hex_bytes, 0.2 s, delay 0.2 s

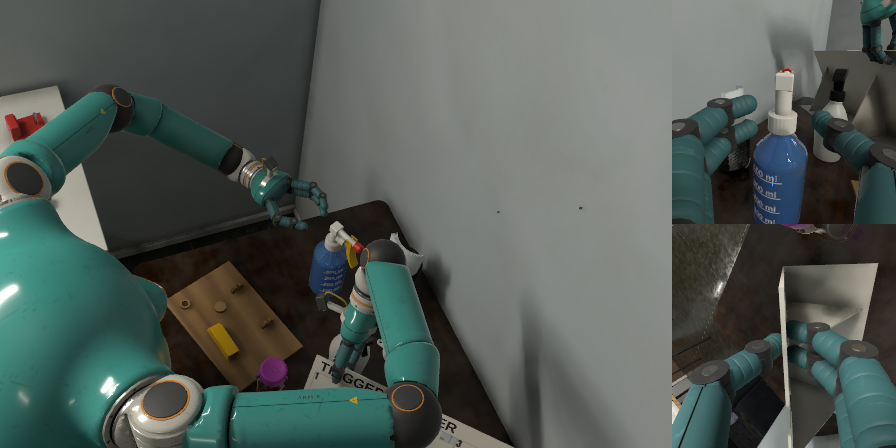R 161 1364 630, -21 87 -46, 36 50 79, 0, tips 0 -7 145, 12 8 147, -12 8 146. L 112 1423 1001, 75 -10 -65, -65 0 -76, 44, tips 0 31 145, 12 -30 147, -12 -30 147. Base. Camera 2300, 9 82 57, 99 -11 0

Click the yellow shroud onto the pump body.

7D27748547F37CF7A8FFF800800800800800800800800800800800800800800800A5A800800800800800800800800800800800800
